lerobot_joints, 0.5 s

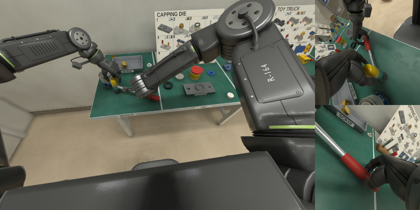R joints 109 9 -124 110 64 -75 128, 485 -11 29, 1 0 -100, 94 -35 0, 22, tips 12 21 104, 19 56 105, 5 55 105, -9 36 47, -18 35 42. L joints 102 40 -108 83 124 -67 -68, 546 159 97, 9 15 -98, 18 97 17, 26, tips 13 -12 104, 12 -66 105, 6 -36 62, -8 -34 55, -18 -33 49. Torso joints 573. Base. Camera 123 -8 480, 54 -7 -84, -13 -99 0
{"right_j1.pos": 109.1, "right_j2.pos": 8.8, "right_j3.pos": -124.2, "right_j4.pos": 109.6, "right_j5.pos": 64.1, "right_j6.pos": -74.6, "right_j7.pos": 128.2, "right_grip.pos": 27, "right_thumb_x.pos": 12.3, "right_thumb_y.pos": 21.1, "right_thumb_z.pos": 104.2, "right_index_x.pos": 19.4, "right_index_y.pos": 55.9, "right_index_z.pos": 105.1, "right_middle_x.pos": 5.4, "right_middle_y.pos": 55.2, "right_middle_z.pos": 104.6, "right_ring_x.pos": -8.9, "right_ring_y.pos": 35.9, "right_ring_z.pos": 46.9, "right_little_x.pos": -18.3, "right_little_y.pos": 34.9, "right_little_z.pos": 42.5, "left_j1.pos": 102.0, "left_j2.pos": 40.2, "left_j3.pos": -107.5, "left_j4.pos": 82.6, "left_j5.pos": 124.4, "left_j6.pos": -66.6, "left_j7.pos": -68.2, "left_grip.pos": 33, "left_thumb_x.pos": 12.9, "left_thumb_y.pos": -12.3, "left_thumb_z.pos": 104.1, "left_index_x.pos": 12.1, "left_index_y.pos": -66.2, "left_index_z.pos": 105.3, "left_middle_x.pos": 5.6, "left_middle_y.pos": -36.5, "left_middle_z.pos": 61.8, "left_ring_x.pos": -7.9, "left_ring_y.pos": -33.5, "left_ring_z.pos": 55.0, "left_little_x.pos": -17.7, "left_little_y.pos": -32.8, "left_little_z.pos": 48.6, "t1.pos": 573.0, "forward.pos": 0.0, "left.pos": 0.0, "turn_left.pos": 0.0}

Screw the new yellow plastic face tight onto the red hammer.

{"right_j1.pos": 108.9, "right_j2.pos": 8.7, "right_j3.pos": -124.3, "right_j4.pos": 109.5, "right_j5.pos": 64.0, "right_j6.pos": -74.6, "right_j7.pos": 128.1, "right_grip.pos": 8, "right_thumb_x.pos": 13.8, "right_thumb_y.pos": 39.3, "right_thumb_z.pos": 99.1, "right_index_x.pos": 18.8, "right_index_y.pos": 47.0, "right_index_z.pos": 102.2, "right_middle_x.pos": 5.1, "right_middle_y.pos": 48.9, "right_middle_z.pos": 102.5, "right_ring_x.pos": -9.1, "right_ring_y.pos": 36.1, "right_ring_z.pos": 46.8, "right_little_x.pos": -18.0, "right_little_y.pos": 34.9, "right_little_z.pos": 42.5, "left_j1.pos": 114.7, "left_j2.pos": 46.3, "left_j3.pos": -122.8, "left_j4.pos": 104.3, "left_j5.pos": 94.6, "left_j6.pos": -39.8, "left_j7.pos": -2.0, "left_grip.pos": 33, "left_thumb_x.pos": 13.0, "left_thumb_y.pos": -12.2, "left_thumb_z.pos": 104.1, "left_index_x.pos": 12.1, "left_index_y.pos": -66.4, "left_index_z.pos": 105.3, "left_middle_x.pos": 5.7, "left_middle_y.pos": -36.5, "left_middle_z.pos": 62.0, "left_ring_x.pos": -8.0, "left_ring_y.pos": -34.2, "left_ring_z.pos": 54.5, "left_little_x.pos": -17.4, "left_little_y.pos": -32.7, "left_little_z.pos": 49.2, "t1.pos": 571.7, "forward.pos": 0.2, "left.pos": 0.1, "turn_left.pos": 0.0}
